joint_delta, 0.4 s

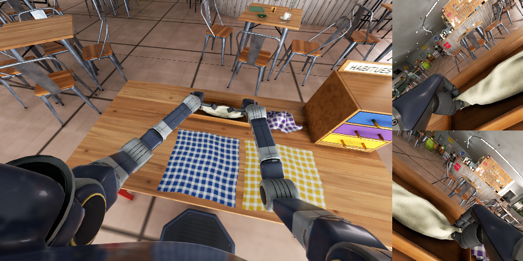R joints -1 38 -14 55 -7 -39 19, 714 -131 46, 29 0 -96, 96 0 29, 1, tips 15 38 124, 21 54 126, 3 53 126, -13 46 122, -28 49 109. L joints 11 45 -47 52 0 -40 40, 719 115 45, 29 0 -96, -96 0 -29, 0, tips 16 -39 125, 22 -53 127, 1 -51 126, -13 -47 122, -27 -48 109. Torso joints 589. Base. Head 12 54. Camera 106 15 660, 57 12 -81, 20 -98 0

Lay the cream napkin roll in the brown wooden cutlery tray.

R497518501482523463486499t505537481i498477489m502488494r500500500l500500500 L492517501482552473463500t504461478i496523489m503511493r500500500l500499500 B500500500 E499500
